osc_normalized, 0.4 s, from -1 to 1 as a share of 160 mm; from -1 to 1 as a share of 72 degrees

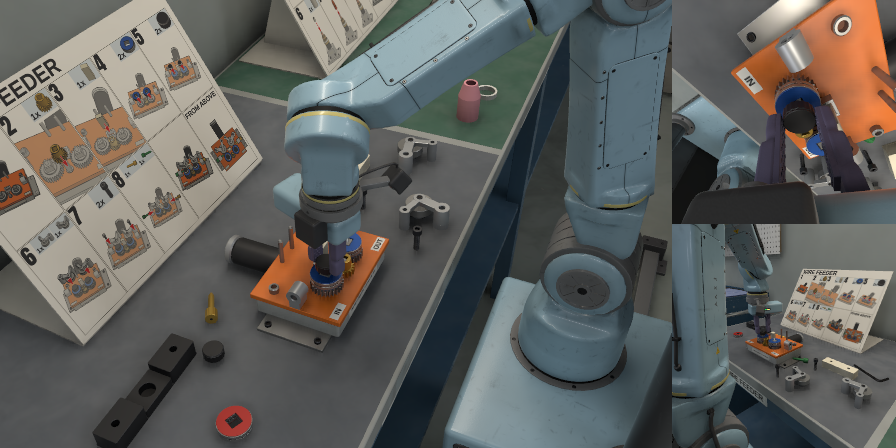R 338 211 88, 0 0 -100, 94 -34 0, 25. Camera 63 773 698, 33 -68 -66, -91 -41 -3

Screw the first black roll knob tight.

[0.038, 0.038, -0.001, -0.002, 0.000, -0.567, 0.57]
